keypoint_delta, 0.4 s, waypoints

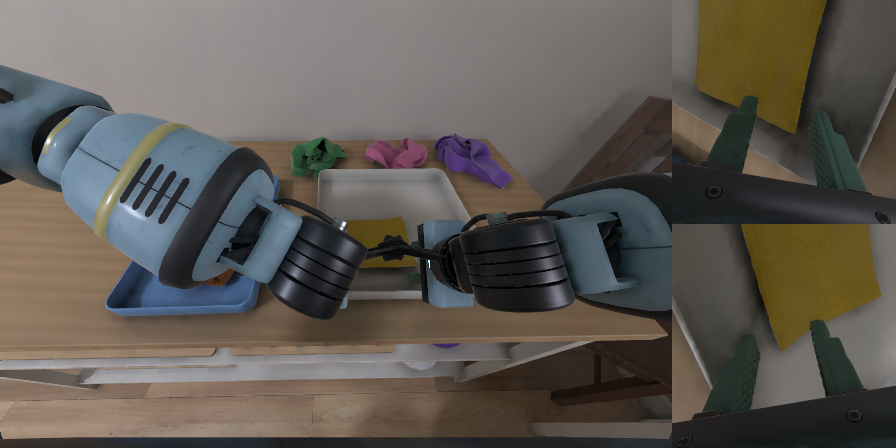R 142 350 217, -7 85 53, -1 -53 85, 40. L -2 351 215, 7 84 53, 1 53 -85, 40. Base. Head 0 49. Camera 1150, 0 75 66, 100 0 0

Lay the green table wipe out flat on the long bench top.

R540404562498512439499539452 L454405562502511439502538452 B500500500 E500500
